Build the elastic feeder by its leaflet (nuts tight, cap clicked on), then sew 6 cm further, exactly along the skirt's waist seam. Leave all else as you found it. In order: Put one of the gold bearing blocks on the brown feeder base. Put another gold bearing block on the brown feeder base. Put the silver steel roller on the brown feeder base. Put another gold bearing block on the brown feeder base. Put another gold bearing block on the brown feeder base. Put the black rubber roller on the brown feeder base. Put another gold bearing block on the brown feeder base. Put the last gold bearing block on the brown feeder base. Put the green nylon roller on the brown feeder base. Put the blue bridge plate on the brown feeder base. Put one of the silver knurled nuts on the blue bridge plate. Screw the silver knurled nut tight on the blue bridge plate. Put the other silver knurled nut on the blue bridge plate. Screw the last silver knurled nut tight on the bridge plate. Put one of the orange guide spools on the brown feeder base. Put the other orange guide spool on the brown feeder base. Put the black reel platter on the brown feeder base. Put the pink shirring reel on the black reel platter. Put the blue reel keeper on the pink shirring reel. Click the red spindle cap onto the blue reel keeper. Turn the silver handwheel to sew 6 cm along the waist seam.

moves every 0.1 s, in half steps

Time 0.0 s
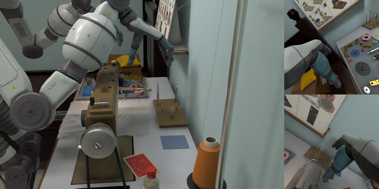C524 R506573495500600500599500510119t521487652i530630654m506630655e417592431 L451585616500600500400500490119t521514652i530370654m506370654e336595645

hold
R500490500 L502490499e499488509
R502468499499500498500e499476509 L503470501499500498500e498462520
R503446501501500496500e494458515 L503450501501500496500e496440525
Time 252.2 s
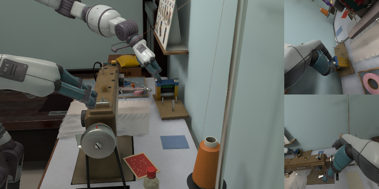C524 R454557385514571569598500480119t521486652i530630654m506630655e330581382 L515604534550586508470509595008t522462653i523422655m509446580e401534630

L501502502501534502500
L501500504499536503500i502514495m500499499
L501500504499536503500
L501502502498534501500
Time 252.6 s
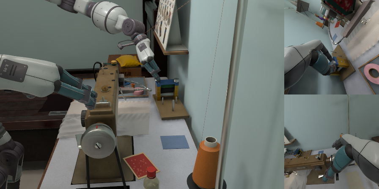C524 R454558385514571569598500480119t521486652i530630654m506630655e329581382 L515604535550586495495508600007t524461653i523422655m509444579e404529630

L500500500500534500500
L500500500501534502500
L499500498499526503500t498486496
hold
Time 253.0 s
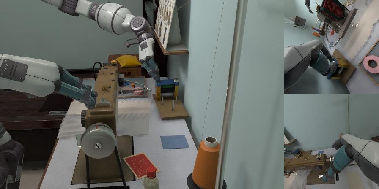C524 R454557385514571569598500480119t521486652i530630654m506630655e329581382 L516604535548586484517509598007t524461653i523422654m509444579e405533627

hold
L500500500500500500500
hold
hold
hold
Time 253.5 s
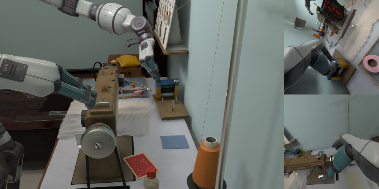C524 R454557385514571569598500480119t521486652i530630654m506630655e329581382 L516604535548586483518509598007t524461653i523422654m509444579e405533626

hold
L500500500t497486496i503515495
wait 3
Lt497491497i501510497
Lt499498499i500502499
Lt500501500i500499500
hold
Lt500501500
Lt500501500i500499500
Lt500502500i500498500
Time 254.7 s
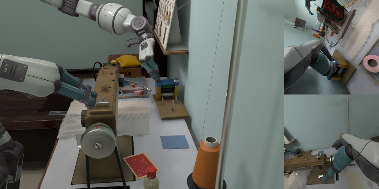C524 R454557385514571569598500480119t521486652i530630654m506630655e329581382 L516604535547586483518509598011t524463653i524419655m509444579e405533626

Lt500502500i500498500
L500500500500496500500i500499500
L499500498502480499500t499502500m500501506e499478517
L499500496502466499500t498502500i499499500m500500507
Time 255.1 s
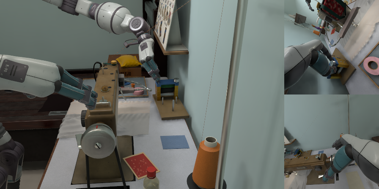C524 R454558385514571569598500480119t521486652i530630654m506630655e329581382 L516604535549587489508508599014t523466653i524418655m509445582e405532628

L499498496500462500500m500500507
L496500495498462501500
L498500494499462498500m500500503e488504508
L497500492499464498500m500500503e481532500
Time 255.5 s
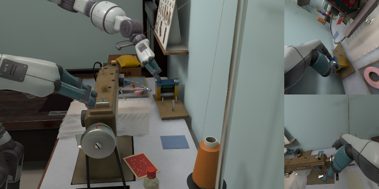C524 R454557385514571569598500480119t521486652i530630654m506630655e329581382 L515604534550587503480509598015t522467653i523417655m509445588e404528631

L498500494500462500500e479544494
L501498497500462500500m500500503
L503496497501468497500m500501504
Lm500500502
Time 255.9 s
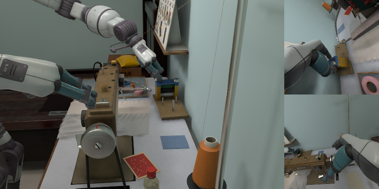C524 R454557385514571569598500480119t521486652i530630654m506630655e329581382 L515604534548587514457509590015t522467653i523417655m509446592e401537629

Lt499498500i500502500m500500501
L501500502t499496500i500504500
hold
Lt500497500i500504500
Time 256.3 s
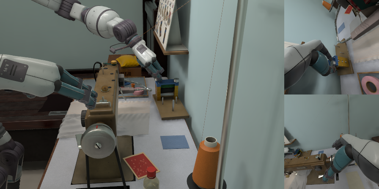C524 R454557385514571569598500480119t521486652i530630654m506630655e329581382 L515604534548586515457509590010t521463653i523421655m509445592e400538628

Lt500500501i500504500
Lt501496499i501505499
Lt501489497i502510497m500500496
Lt502483495i503516495
Li502515495m500500496
Lt501483495i502516495m500500496
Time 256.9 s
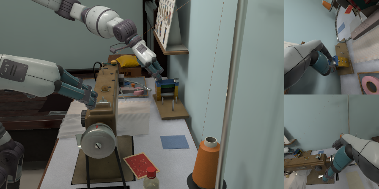C524 R454557385514571569598500480119t521486652i530630654m506630655e329581382 L516604534548586515457509590007t522462653i524422655m509445588e400538628

Lm500500496
Lm500500496
hold
L497500499500506500500m500500496
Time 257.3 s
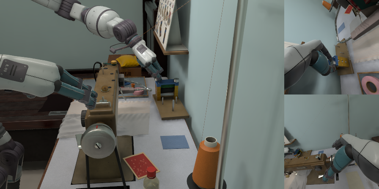C524 R454557385514571569598500480119t521486652i530630654m506630655e329581382 L516604534548586515456509590007t522461653i523422654m509445584e400538628

L498500501500520500500
L499500503498532501500m500500496
L499500503498534501500
L499500503500534500500
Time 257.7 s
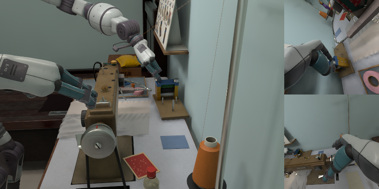C524 R454557385514571569598500480119t521486652i530630654m506630655e330581382 L515604534550586505475509596008t522462653i523422655m509445579e403530631

L499500503501534502500
L501500502499536503500
L501500502499536503500
L498500501500536500500
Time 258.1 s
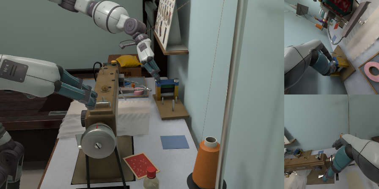C524 R454558385514571569598500480119t521486652i530630654m506630655e329581382 L516604535550586493500509600008t523461653i523422655m509445579e405528630

L498500501500534500500e508514480
L497500499498528501500
hold
L497500497501504502500
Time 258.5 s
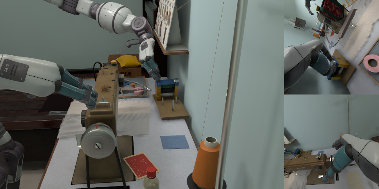C524 R454558385514571569598500480119t521486652i530630654m506630655e329581382 L516604535548586483518509598008t523462653i523422655m509445579e406531627

hold
Lt498484495i503518494m500499500
hold
hold
L500500500500500500500
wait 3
L500500500500500500500
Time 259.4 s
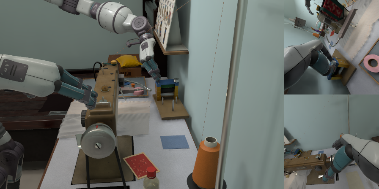C524 R454557385514571569598500480119t521486652i530630654m506630655e329581382 L516604535547586483518509598008t523461653i523422655m509444579e406531626

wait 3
Lt500488497i502513496
Lt500496499i501504499
Lt500501500i500499500
hold
Lt500501500
Li500500499
Lt501502500i500498500
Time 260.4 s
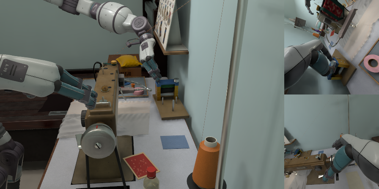C524 R454557385514571569598500480119t521486652i530630654m506630655e329581382 L516604535547586483518509598011t521464653i523420654m509444579e406531626

hold
L500500500500496500500
L499500498500480500500t500501500m500501503
L501500496502462499500t500501500i500499500m500502508
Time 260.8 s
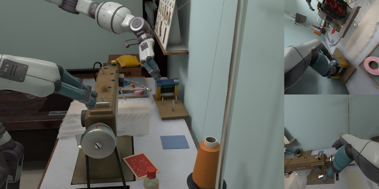C524 R454558385514571569598500480119t521486652i530630654m506630655e329581382 L516604535549587489507509599013t521465653i523419655m509445581e406530628

L515498495504456499500t500502500m500502509
L532494500502460499500i499499500m500500508
L525496519502476499500m500500503e501498502
L502500533i500499500m500500503e482508515
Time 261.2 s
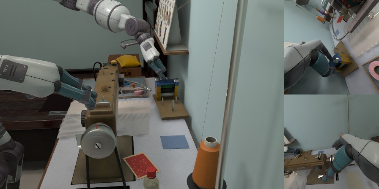C524 R454558384514571569598500480119t521486652i530630654m506630655e329581382 L521604537550587502484507598015t521467653i523417655m509446589e407526629

L475502521500498500500m499500503
L459494497t500500501
L446502490i500501500m500499502
L444508491
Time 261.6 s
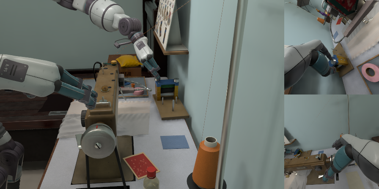C524 R454558385514571569598500480119t521486652i530630654m506630655e329581382 L513602538551586502483507598019t521467654i522411656m509446593e403525634

L467510465i501507499
L500506437i501507499
L529498455i500501500
L544502494
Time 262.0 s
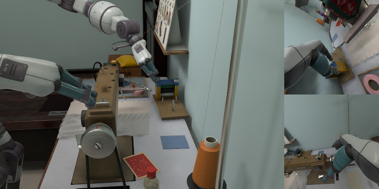C524 R454557385514571569598500480119t521486652i530630654m506630655e329581382 L513603530550587503483507598018t526470654i523418655m509446593e405528630

L552500506e528492476
L558502504t492496499i500499500e530494471
L542504513t490493499
L514506523499500498500t489488498
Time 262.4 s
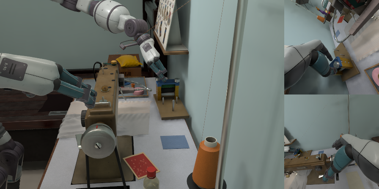C524 R454557385514571569598500480119t521486652i530630654m506630655e329581382 L521604532550587503483507598018t522469654i523417655m509445593e409527626

L479508520497486499500t495492498e469520521
L464498506495474497500t499499499e458540520
L469498496497468499500t502502500
L487498494499464498500
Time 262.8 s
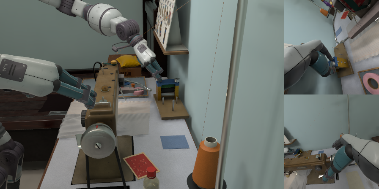C524 R453557385514571569598500480119t521486652i530630654m506630655e329581382 L515604534549587510464509593015t520467653i523416655m509445593e402533629

L503498495499472498500
L504502499
hold
hold
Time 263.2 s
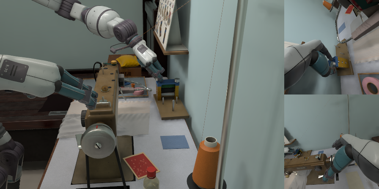C524 R454557385514571569598500480119t521486652i530630654m506630655e330581382 L516604534548587515456509589016t521467653i523416655m509445593e400538628

hold
hold
L497486503
L491472511
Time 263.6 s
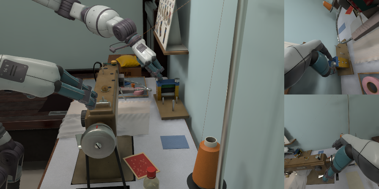C524 R454558385514571569598500480119t521486652i530630654m506630655e329581382 L515602535548586515456509590016t521467653i523416655m509445593e400538629

L472464530500498500500
L452472552500496500500
L432492569500486500500
L420516581500474500500t500499500i500501500
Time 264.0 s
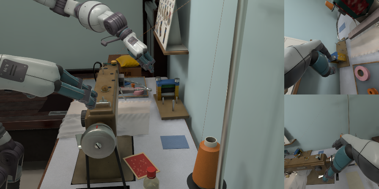C524 R454557385514571569598500480119t521486652i530630654m506630655e329581382 L503598547547586518449509586016t521467653i523416655m509445593e390535639

L418532588500466500500t500498500i500503500m500500499
L423534591499460498500t500499500i500501500m499500500
L425534592499456498500
L425534592500454500500e420510531
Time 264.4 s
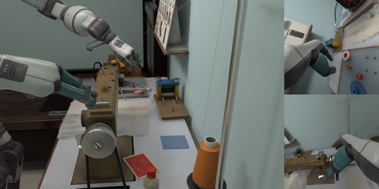C524 R454557385514571569598500480119t521486652i530630654m506630655e329581382 L486605567540587530426511567014t521466653i523418655m508445593e370539649

L425536592500454500500e427504528
L425540590501456497500m501500500e428500526
L423544593502462499500e431490527
L429538591502468499500e438480529
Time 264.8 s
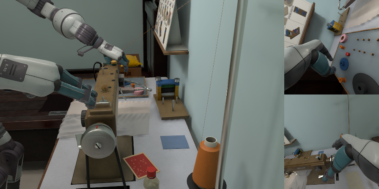C524 R454557385514571569598500480119t521486652i530630654m506630655e329581382 L470613588530587540410512542014t521466653i523418655m509445593e354538656

L444540571502478499500e454482521
L466536549502488499500
L487518525
L496510508
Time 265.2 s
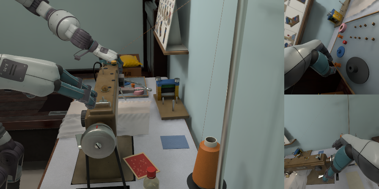C524 R454557385514571569598500480119t521486652i530630654m506630655e329581382 L463618597527586543407512535014t521466653i523418655m509445593e347535660

hold
hold
L503516501
L506532504
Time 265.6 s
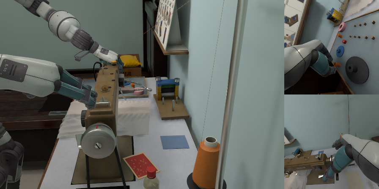C524 R454557385514571569598500480119t521486652i530630654m506630655e329581382 L463621598527586543407512535014t521466653i523418655m509445593e347535659

L504536505
L504530505
L501518504
hold
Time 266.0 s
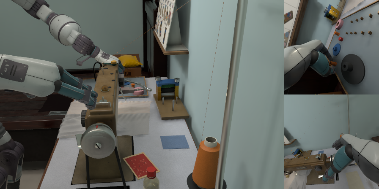C524 R454557385514571569598500480119t521486652i530630654m506630655e329581382 L464626599527586543407512534014t521466653i523418655m509445593e347539657

hold
Lt500499500i500502500
Lt500496500i500505500
hold
Lt500496500i501505500
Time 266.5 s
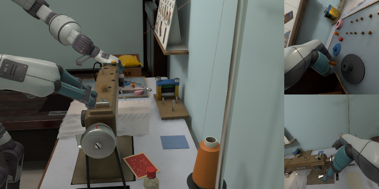C524 R454557385514571569598500480119t521486652i530630654m506630655e329581382 L464626598527586543407512535009t521463653i523422655m509445593e346539657

Lt500497500i501505500
Lt500497500i501505500
Lt500497500i500505500
Li500503499
